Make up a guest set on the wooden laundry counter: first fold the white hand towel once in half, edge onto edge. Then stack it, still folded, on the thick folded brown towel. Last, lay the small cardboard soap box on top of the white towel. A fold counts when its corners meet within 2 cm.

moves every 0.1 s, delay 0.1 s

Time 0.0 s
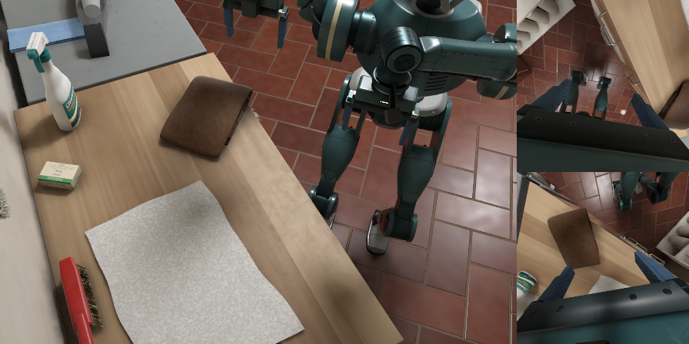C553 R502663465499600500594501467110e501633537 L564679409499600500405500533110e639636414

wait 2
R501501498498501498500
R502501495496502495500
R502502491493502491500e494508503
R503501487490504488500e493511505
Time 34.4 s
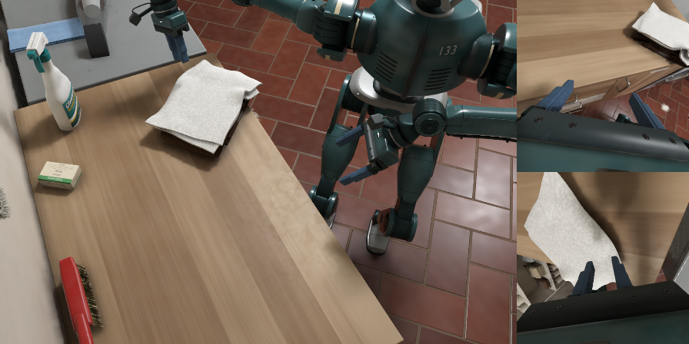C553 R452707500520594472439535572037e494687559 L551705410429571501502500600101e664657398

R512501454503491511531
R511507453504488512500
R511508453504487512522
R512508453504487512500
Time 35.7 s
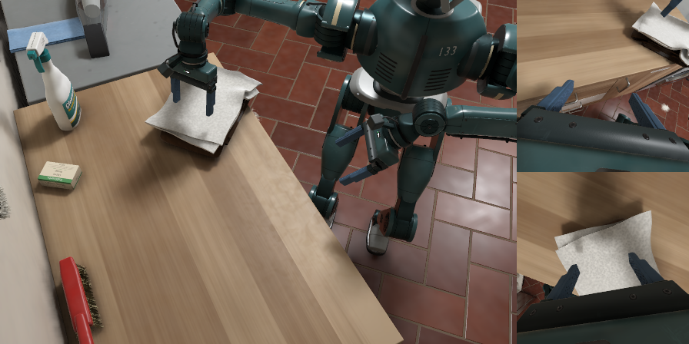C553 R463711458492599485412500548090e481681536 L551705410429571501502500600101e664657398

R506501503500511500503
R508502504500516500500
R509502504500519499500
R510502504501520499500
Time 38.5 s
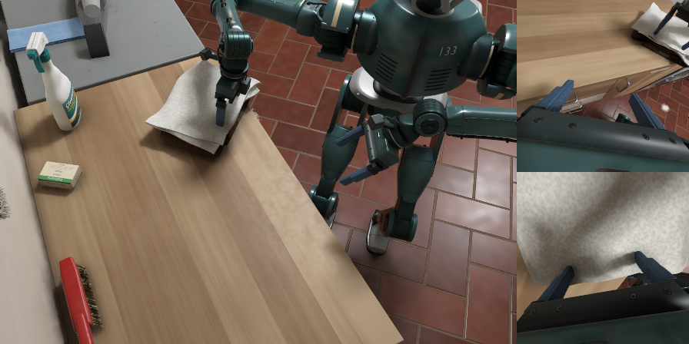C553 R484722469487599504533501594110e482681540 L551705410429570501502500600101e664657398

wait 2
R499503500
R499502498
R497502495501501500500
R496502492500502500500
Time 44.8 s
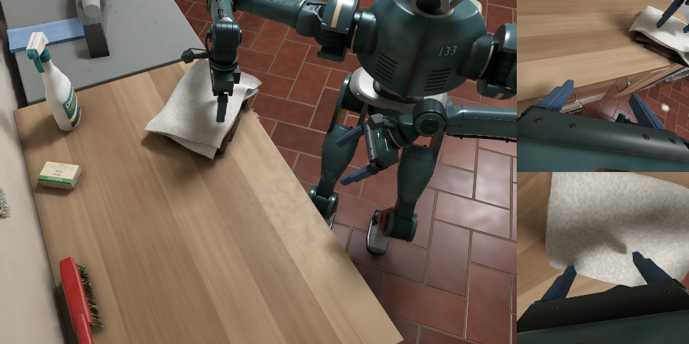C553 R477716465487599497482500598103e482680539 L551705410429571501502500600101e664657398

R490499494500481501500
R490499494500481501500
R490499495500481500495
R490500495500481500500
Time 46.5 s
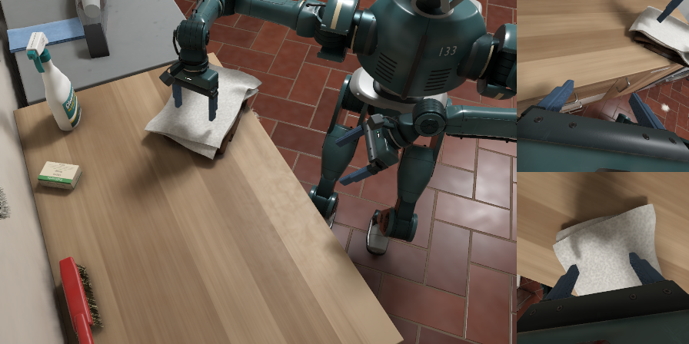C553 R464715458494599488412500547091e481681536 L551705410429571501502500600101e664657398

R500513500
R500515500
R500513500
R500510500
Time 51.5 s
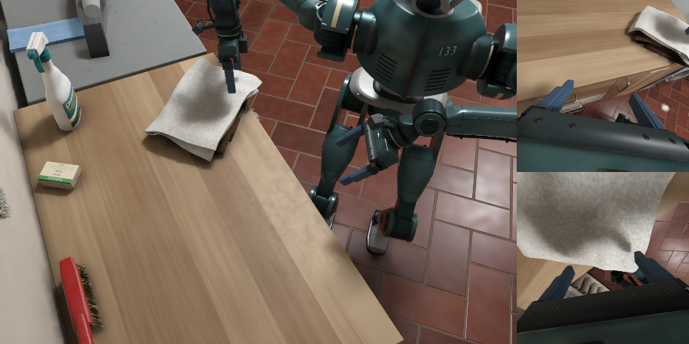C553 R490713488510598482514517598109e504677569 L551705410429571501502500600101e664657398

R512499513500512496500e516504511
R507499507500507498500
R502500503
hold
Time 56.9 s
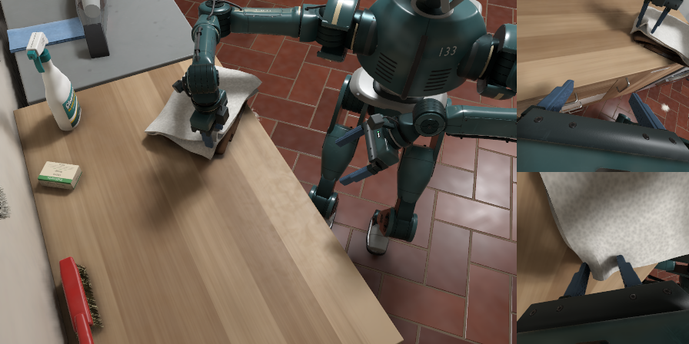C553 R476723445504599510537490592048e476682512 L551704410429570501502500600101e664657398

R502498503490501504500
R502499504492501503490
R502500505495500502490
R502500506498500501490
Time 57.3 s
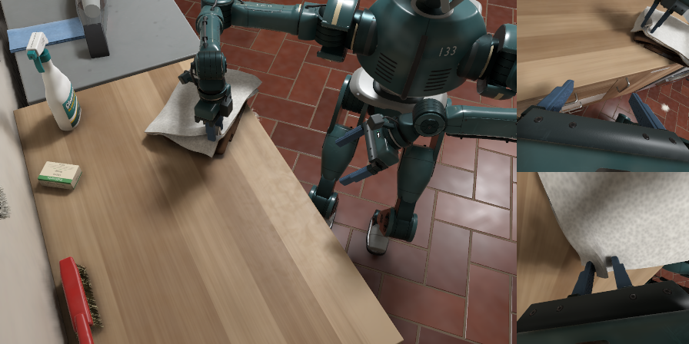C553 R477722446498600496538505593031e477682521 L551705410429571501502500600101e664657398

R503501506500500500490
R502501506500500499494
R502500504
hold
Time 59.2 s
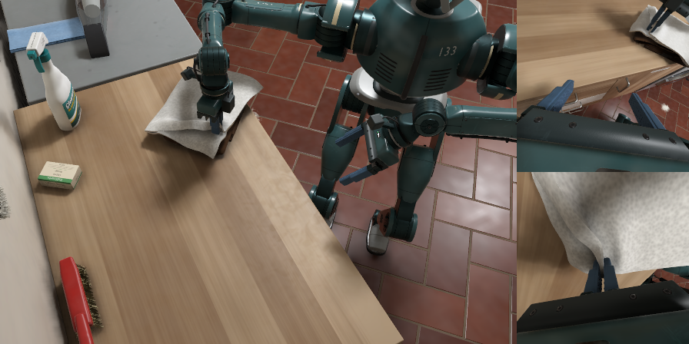C553 R478722449498600496537505593006e477682525 L551705410429571501502500600101e664657398

R499494498
R498492496
R497493494
R496495493
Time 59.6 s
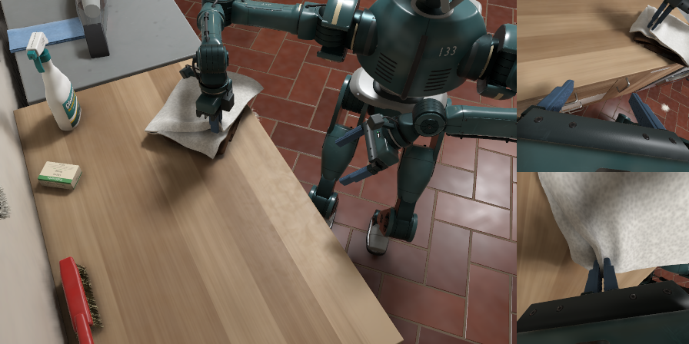C553 R477719447498600495537505593005e477682524 L551705410429571501502500600101e664657398

R496497492
R496498492
R497499493
R498499496
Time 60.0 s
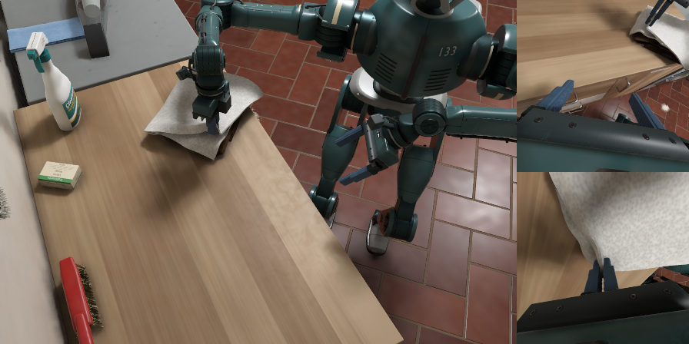C553 R476718444498600495537505593005e477682520 L551705410429571501502500600101e664657398

hold
hold
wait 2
R498502501500497500500
R496503502499494500500
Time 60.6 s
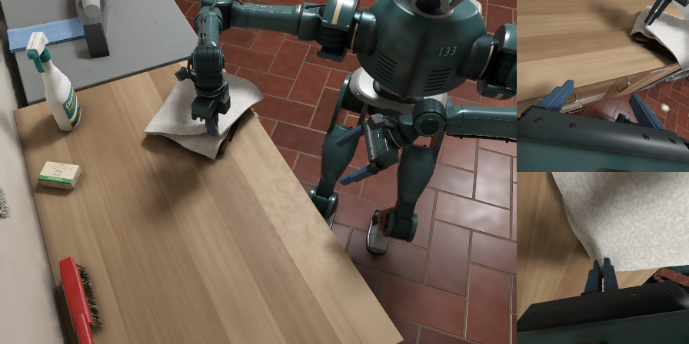C553 R476718444498600495537505593005e477682519 L551705410429571501502500600101e664657398

R494504503499493500500
R494504503500493500500
R494504503500493500500
R494503503500493500500
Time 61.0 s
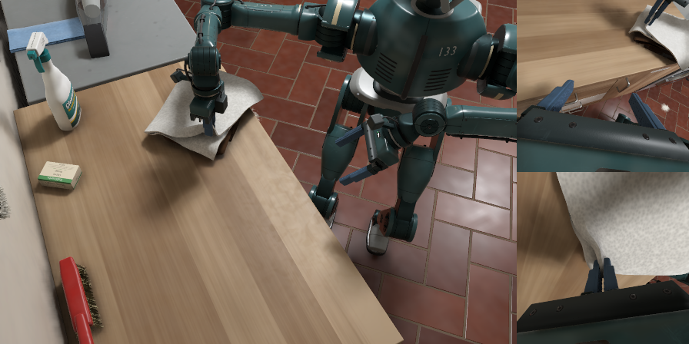C553 R474719445499600494530506595005e477682521 L551705410429571501502500600101e664657398

hold
R499501501
hold
hold
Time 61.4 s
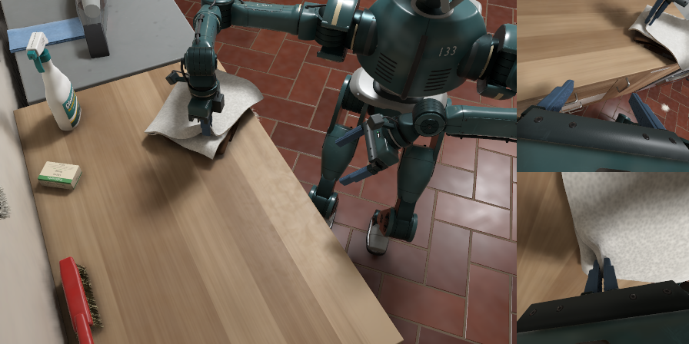C553 R472720446499600495523505597005e477682522 L551705410429571501502500600101e664657398

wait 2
R501499496500502500515
R501498492500505500530
R500498490501507500500
R500498490502507500533
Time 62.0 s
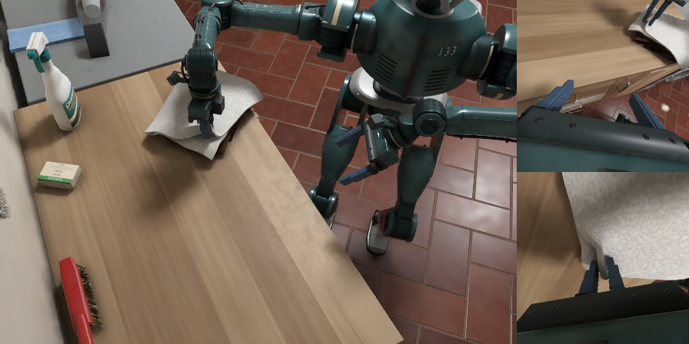C553 R472720444499600495528505596021e477682520 L551705410429571501502500600101e664657398

R499499490
R498500490500501500530
R497500491
R497499491500500500527
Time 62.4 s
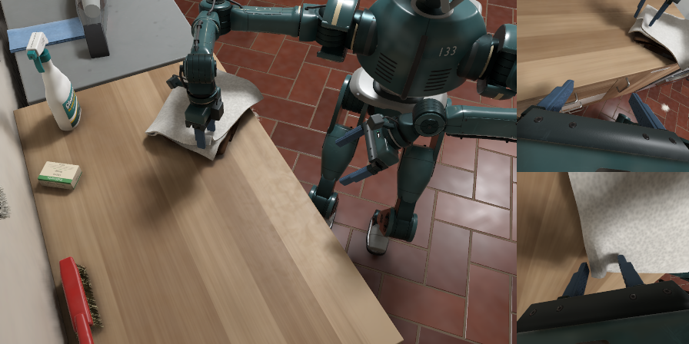C553 R472720440499600497532504595057e476682515 L551705410429571501502500600101e664657398

R496498492
R497496492500500500524
R497491494e501494493
R498486496500500500517
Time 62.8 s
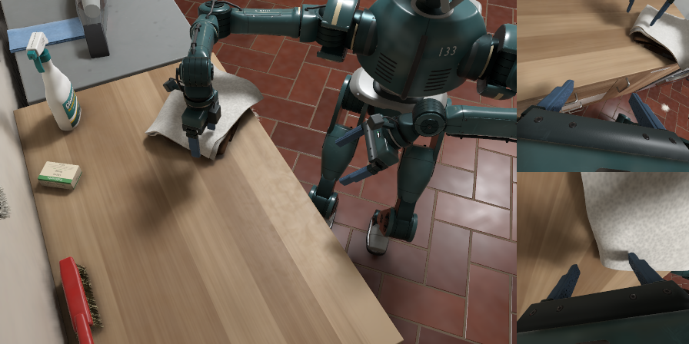C553 R470718436499600497532503595093e476682511 L551705410429571501502500600101e664657398

R500479501
R502476504
R501482504
hold
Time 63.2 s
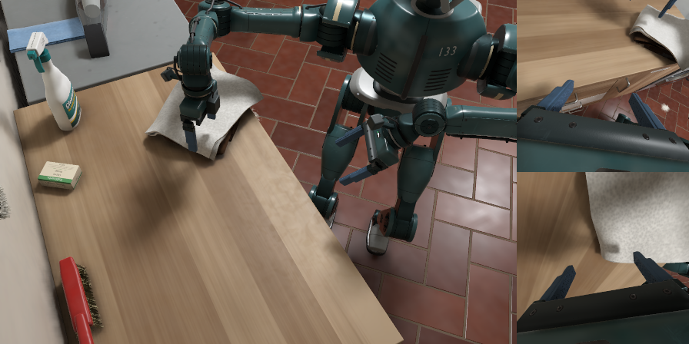C553 R470710437499600497532504595105e476679509 L551705410429571501502500600101e664657398

R500500500
hold
R501500500500501500500
R501500503499503500500
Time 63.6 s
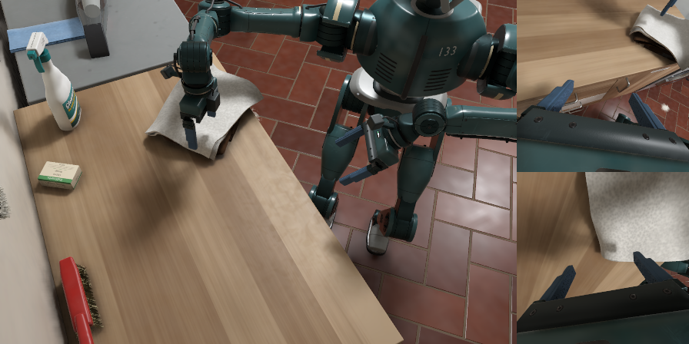C553 R470709437499600497532503595105e476679509 L551705410429571501502500600101e664657398

R502501508499507500500
R504501514498512499500
R505501518498516498500
R506501521497519498500
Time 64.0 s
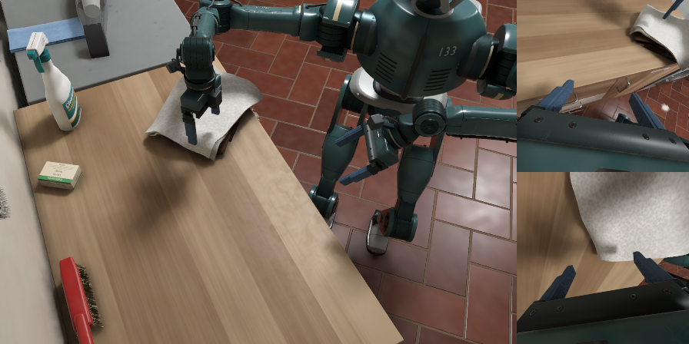C553 R472709441499600494544505589105e476679513 L551705410429571501502500600101e664657398

R506501522497519498500
R506501522497519498500
R506502521498519497500
R506502521498519497500
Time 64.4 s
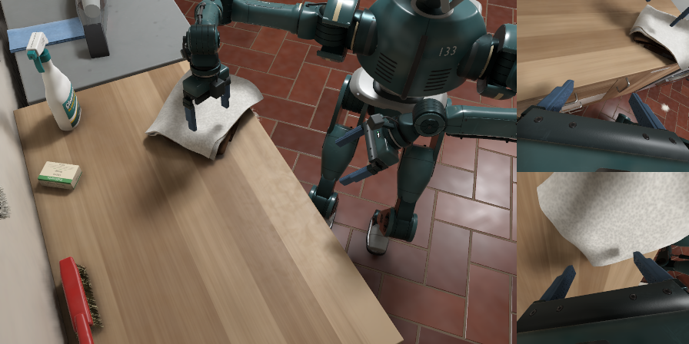C553 R474710450500599490567508573105e477681524 L551705410429571501502500600101e664657398

R506501522497519498500
R506501522497519498500
R506501521497519498500
R505501521498519498500
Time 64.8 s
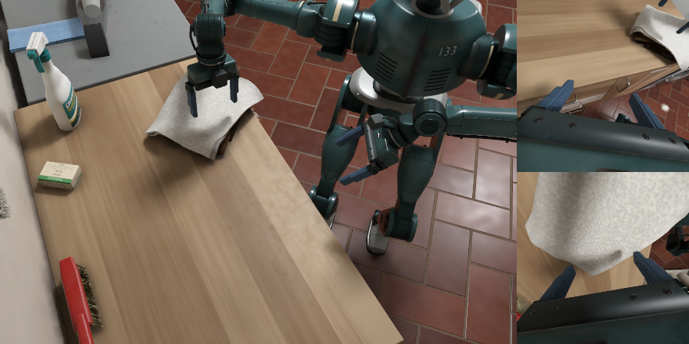C553 R477710459499599486586508551105e481682536 L551705410429571501502500600101e664657398

R506501521498518498500
R506502521497518498500
R506502522497519498500
R505501521497519498500e515507523
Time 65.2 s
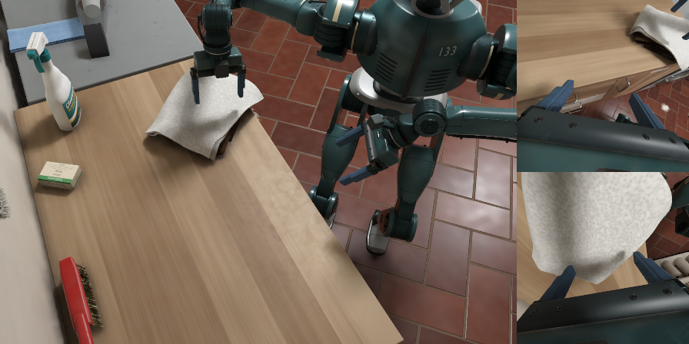C553 R479711468497598482596508526105e486682547 L551705410429571501502500600101e664657398

R506501521497519498500
R506501521498519498500
R506501522498519498500
R506502522497519497500
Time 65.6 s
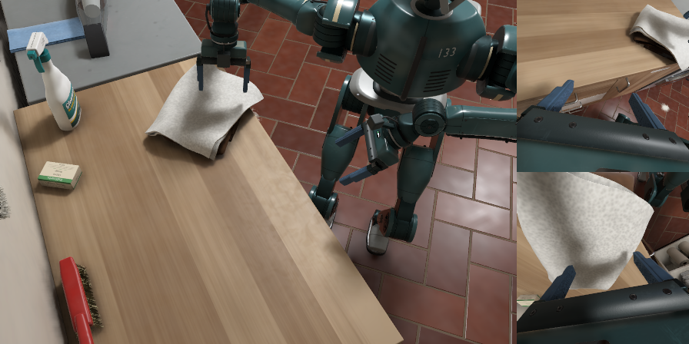C553 R481711477494598479600506498105e492685557 L551704410429571501502500600101e664658399

R506502521497518497500e520509521
R505501521497518498500
R505501519498518499500
R505501516498514499500
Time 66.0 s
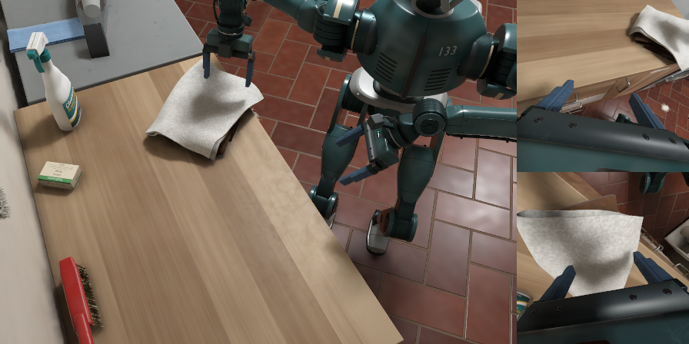C553 R483712485492597477597502474105e501687566 L551704410429570501502500600101e664657398

R503501510499509499500
R501501505499505499500
hold
hold
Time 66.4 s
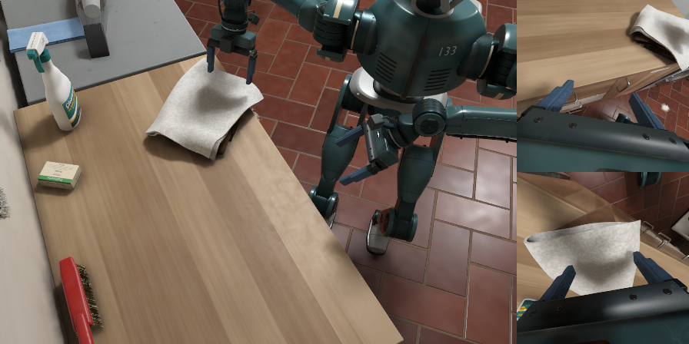C553 R485712490489596476591500459105e506688570 L551705410429571501502500600101e664657398

hold
R495503494505500501497
R489507488510502502495
R485511484514503503500
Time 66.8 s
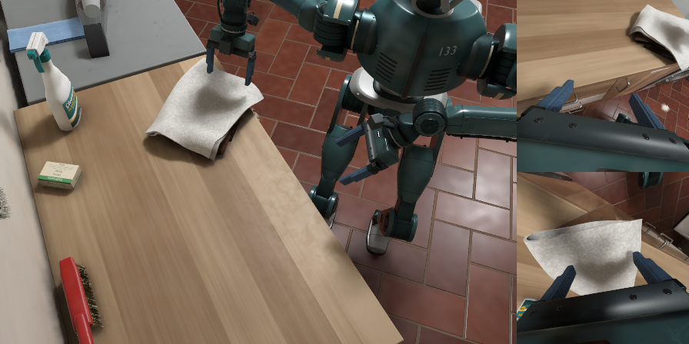C553 R484713488488597480591503459100e504687569 L551704410429570501502500600101e664657398

R485512484515503503500
R489512488510502503500
R495511494505501502500
R498509499
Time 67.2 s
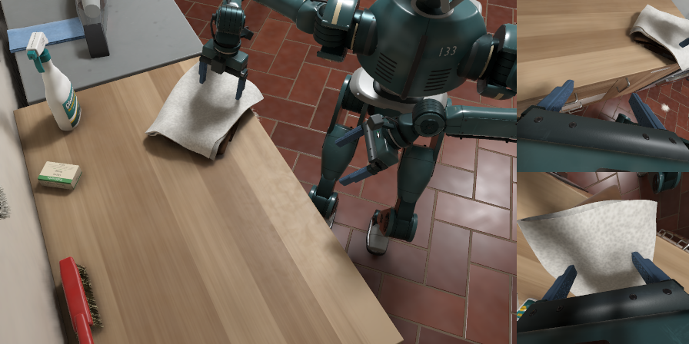C553 R478718482484599498589514457100e493681557 L551705410429571501502500600101e664657398

R500507499
R500504500
hold
hold
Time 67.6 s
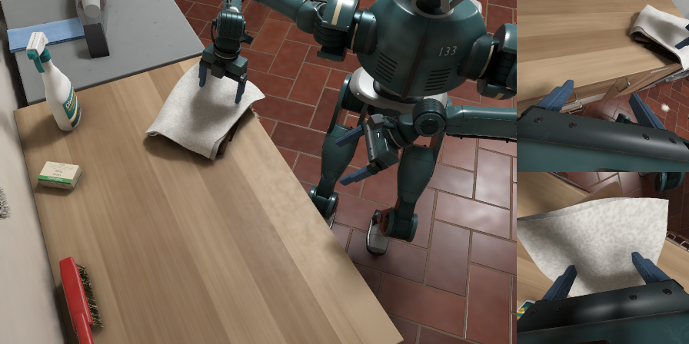C553 R478720482483599498589514457100e492681557 L551705410429571501502500600101e664657398

hold
R500501500
R501501501
R502501503
R503501506
R504501508e505504506
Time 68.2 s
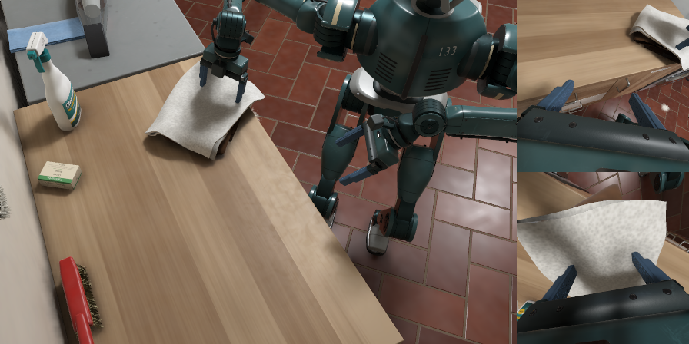C553 R479720483484599498589514457100e493681557 L551705410429571501502500600101e664657398

R504501508
R504501508
R504501508
R504501508
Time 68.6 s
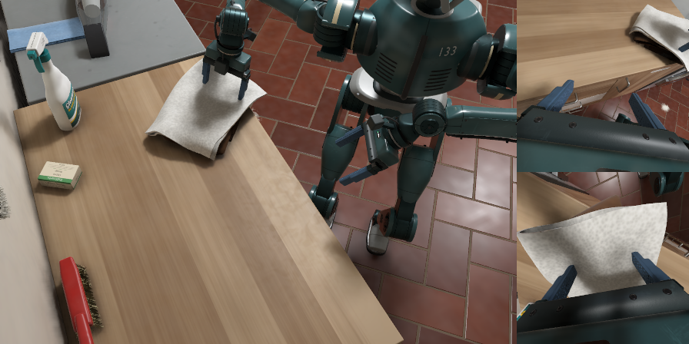C553 R480720486484599498589514457100e495682560 L551705410429571501502500600101e664657398

R503500506
R501500503
hold
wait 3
R502501504
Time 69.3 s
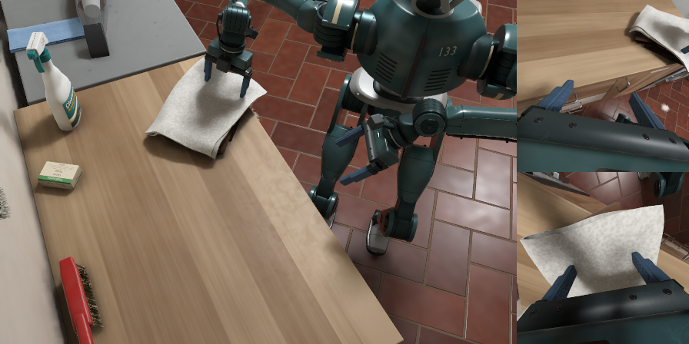C553 R481720488484599498589514457100e497682562 L551705410429571501502500600101e664657398

R503500507
R503495506
R501490504e502497501
R495487506e504492503
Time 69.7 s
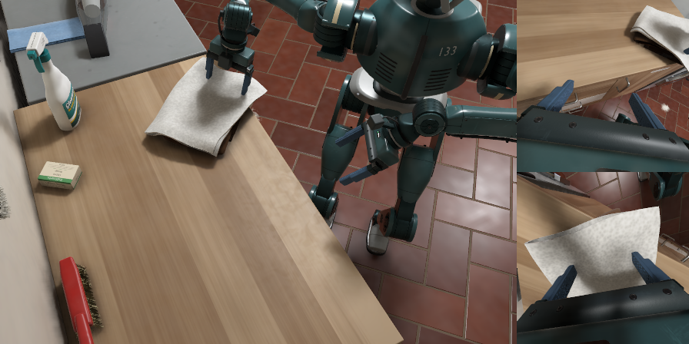C553 R482720490484599498589514457100e499682564 L551705410429571501502500600101e664657398

R487487511500500499500e509486508
R478490517e514486513
R471494522499500499500e515492512
R467497524499500499500e512500510
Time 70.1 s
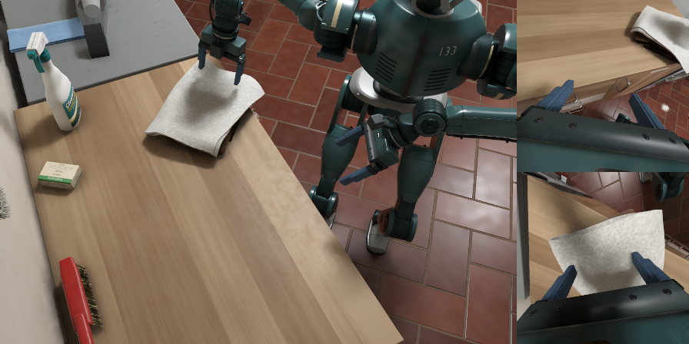C553 R476714496485599498589513457100e502678567 L551705410429571501502500600101e664657398

R467498525499500499500
R468498524499500499500
R471499521499500499500
R476502515
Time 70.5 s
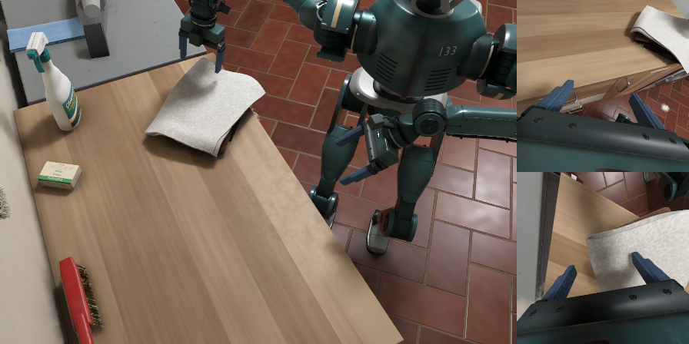C553 R464714505487599496590511457100e506678571 L551705410429571501502500600101e664657398

R484503509500500499500
R492502504
hold
hold
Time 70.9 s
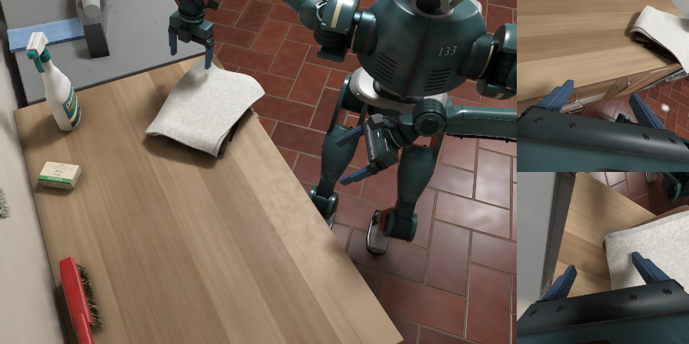C553 R456714509488599496590509457100e506677570 L551705410429571501502500600101e664657398

R500500500
R500501500
R501505500
R501510499
R500511500
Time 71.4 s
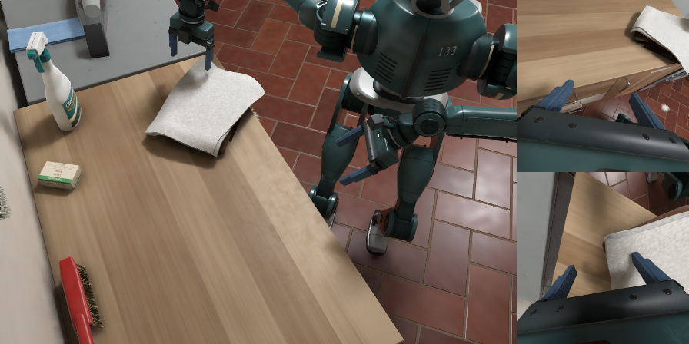C553 R457716509488599496590509457100e506677571 L551705410429571501502500600101e664657398

R498509500
R497507502
R496505502
R495504503
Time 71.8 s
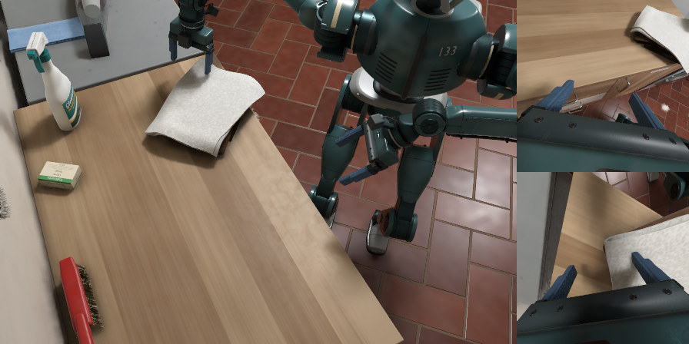C553 R456719510488599496590509457100e507678571 L551705410429571501502500600101e664657398

R494502503
R493501503
R493501503
R494501503e498505499
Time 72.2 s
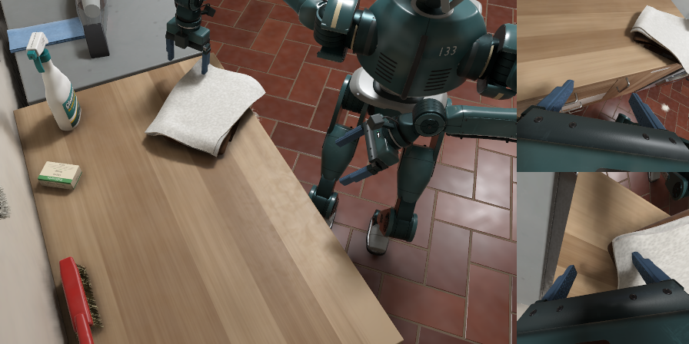C553 R453720511488599496590509457100e507678571 L551705410429571501502500600101e664657398

R495500503e499505500
Re500500500
hold
hold
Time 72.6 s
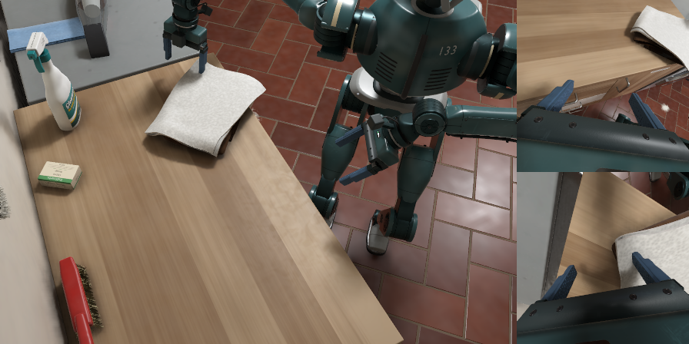C553 R452720512488599496590509457100e506678570 L551704410429570501502500600101e664657398

hold
hold
R499501501
R498501501
R496501502
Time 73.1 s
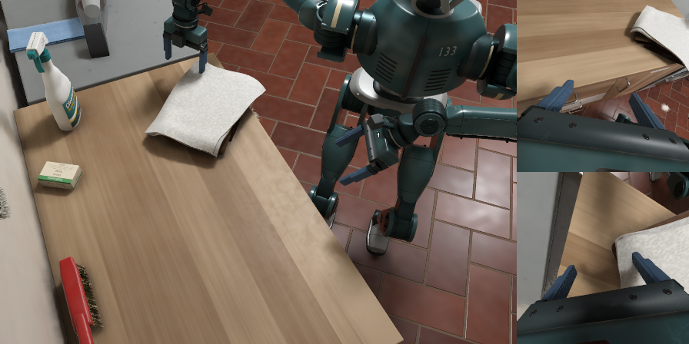C553 R452720512488599496590509457100e506678570 L551705410429571501502500600101e664657398

R496501502
R496501502
R496500502
hold
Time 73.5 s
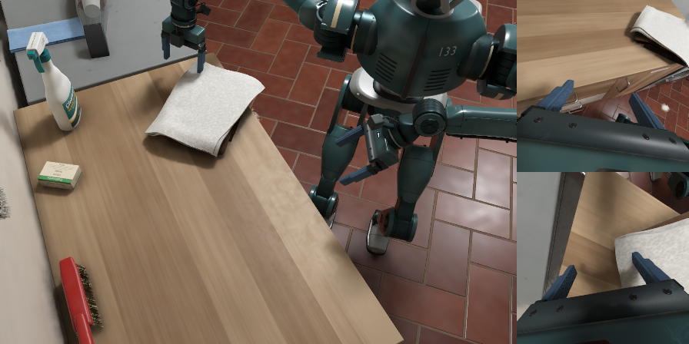C553 R450721513488599496590509457100e506678570 L551705410429571501502500600101e664657398

hold
hold
R498500501
R496501502
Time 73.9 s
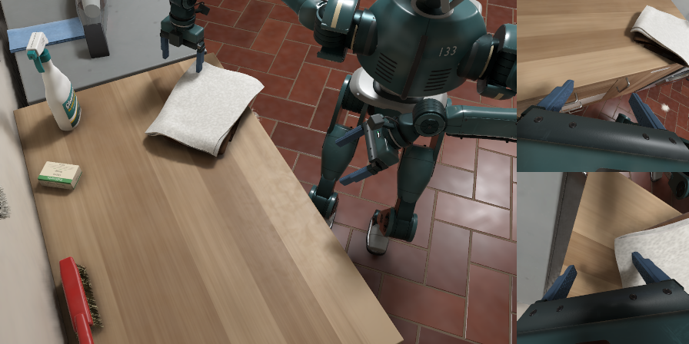C553 R449721513488599496590509457100e506678570 L551705410429571501502500600101e664657398

R495501502
R496500502
R497500502
hold
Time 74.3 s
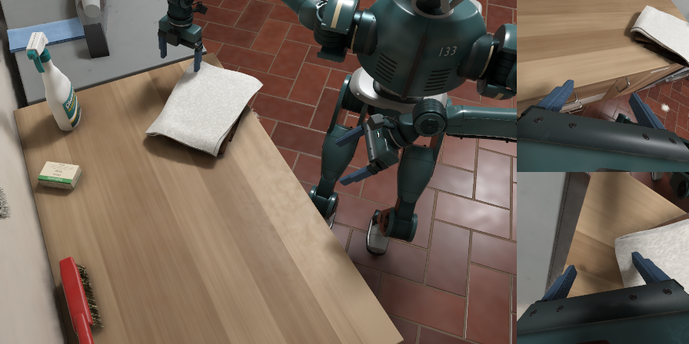C553 R448721514488599496590509457100e505678570 L551705410429571501502500600101e664657398

hold
hold
R500496500
R500490499
R498482497501499501500
